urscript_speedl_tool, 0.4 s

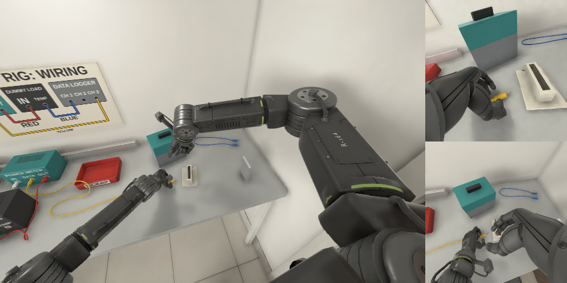R -142 440 407, -55 81 -20, 33 44 84, 25, tips 13 21 104, 20 58 105, 5 58 105, -8 34 56, -18 32 50. L -190 644 425, 41 89 20, 45 0 -89, 13, tips 14 -21 91, 14 -58 91, 5 -36 63, -8 -34 56, -18 -33 50. Base. Head -23 43. Camera 665, 0 68 73, 100 0 0

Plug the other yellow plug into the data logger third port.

speedl(in_tool([0.000, 0.000, 0.000, 0.00, 0.00, 0.00]), a=5) # right
rq_move(176) # right
set_thumb([0.000, 0.000, 0.000]) # right
set_index([0.000, 0.000, 0.000]) # right
set_middle([0.000, 0.000, 0.000]) # right
set_ring([0.000, 0.000, 0.000]) # right
set_little([0.000, 0.000, 0.000]) # right
speedl(in_tool([-0.016, -0.011, 0.037, -0.02, 0.00, 0.02]), a=5) # left
rq_move(212) # left
set_thumb([0.000, 0.000, 0.000]) # left
set_index([0.000, 0.000, 0.000]) # left
set_middle([0.000, 0.000, 0.000]) # left
set_ring([0.000, 0.000, 0.000]) # left
set_little([0.000, 0.000, 0.000]) # left
set_base([0.000, 0.000, 0.000])
set_head([0.00, 0.00])
